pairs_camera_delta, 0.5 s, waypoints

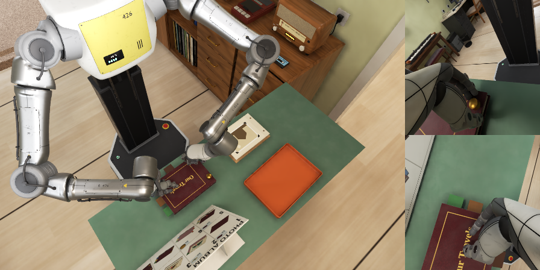R -122 215 1085, 66 15 73, -67 55 49, 11, tips 15 31 134, 16 70 135, 7 47 80, -11 44 72. L -27 107 1157, -1 50 86, 99 10 -5, 36, tips 14 -25 134, 25 -77 135, 7 -77 135, -11 -43 71. Base. Camera 1108, 1 -49 -87

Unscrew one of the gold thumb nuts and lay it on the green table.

R: position x=-1 y=+3 z=+6 rotation rx=+0.5 ry=-0.2 rz=+0.4 grip=+14 thumb thumb_x=+0 thumb_y=+0 thumb_z=+0 index index_x=-3 index_y=+28 index_z=+1 middle middle_x=+0 middle_y=+0 middle_z=+0 ring ring_x=+0 ring_y=+0 ring_z=+0 | L: position x=-2 y=+1 z=-1 rotation rx=-0.1 ry=+30.9 rz=+54.7 grip=-1 thumb thumb_x=+0 thumb_y=+0 thumb_z=+0 middle middle_x=+0 middle_y=+0 middle_z=+0 ring ring_x=+0 ring_y=+0 ring_z=+0 | base forward=+0 left=+0 turn_left=+0.0
